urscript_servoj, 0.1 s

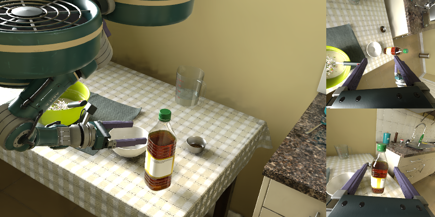R joints -58 -11 -14 114 -134 -41 -53, 203 -217 225, 86 -47 -18, -48 -88 0, 80. L joints 80 46 -67 111 97 -73 -124, 352 49 402, 14 -56 -82, -17 -83 54, 80. Torso joints 676. Camera -638 -774 924, 75 42 -52, 54 -84 10
servoj([-1.0196, -0.1975, -0.2387, 1.9901, -2.3427, -0.7113, -0.9202]) # right
rq_move(0) # right
servoj([1.4020, 0.7999, -1.1765, 1.9296, 1.6917, -1.2691, -2.1722]) # left
rq_move(0) # left
set_torso([0.676])

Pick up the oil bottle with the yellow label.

servoj([-1.0060, -0.1991, -0.2273, 1.9878, -2.3349, -0.6988, -0.9243]) # right
servoj([1.3989, 0.8002, -1.1764, 1.9301, 1.6896, -1.2677, -2.1944]) # left
